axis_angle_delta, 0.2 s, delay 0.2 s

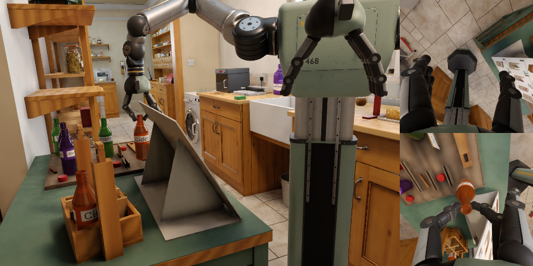R 122 -635 1048, 1 0 -100, -51 86 0, 17, tips 0 -19 144, 23 84 143, 0 15 146, -23 84 143. L 484 -41 1176, 0 0 -100, 0 -100 0, 126, tips 0 76 145, 23 -74 147, 0 -74 147, -23 -74 147. Base. Camera 1054 -96 1227, -92 -31 -23, -31 95 -5

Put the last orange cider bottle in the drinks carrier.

right position: 0.0 -0.1 0.7; rotation: 0.37 0.20 -0.91 0.3; gripper: 0.2; thumb: 0.0 1.7 -0.7; index: 0.0 0.4 -0.3; middle: 0.0 -2.5 -1.2; ring: 0.0 0.5 -0.4
left position: 0.0 0.0 0.0
base: 0.0 0.0 0.0
